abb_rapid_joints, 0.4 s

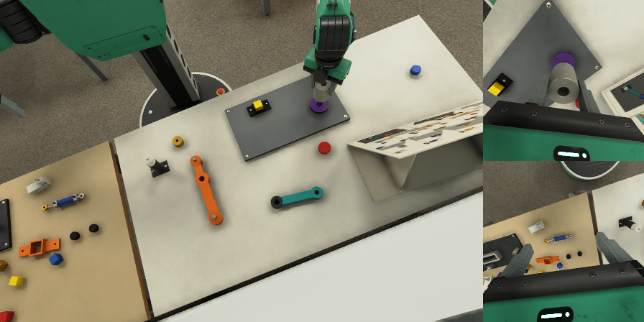R joints 112 64 -78 126 118 -109 67, 399 -290 320, 0 0 -100, 0 100 0, 110. L joints 88 91 -86 110 90 -91 -26, 446 547 123, 1 0 -100, 71 71 0, 46. Torso joints 562. Camera 899 310 891, -36 -5 -93, 23 96 -14
T_ROB_R: MoveAbsJ [112.2,64.5,-78.1,125.6,117.6,-109.4,67.0], vmax, fine, tool0;
T_ROB_R: g_MoveTo 110.0;
T_ROB_L: MoveAbsJ [87.6,90.6,-86.0,109.9,90.4,-91.0,-25.8], vmax, fine, tool0;
T_ROB_L: g_MoveTo 45.6;
Set_torso [562.2];

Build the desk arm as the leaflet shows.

T_ROB_L: MoveAbsJ [86.6,90.6,-86.5,110.0,89.8,-89.6,-25.8], vmax, fine, tool0;
T_ROB_L: g_MoveTo 35.6;
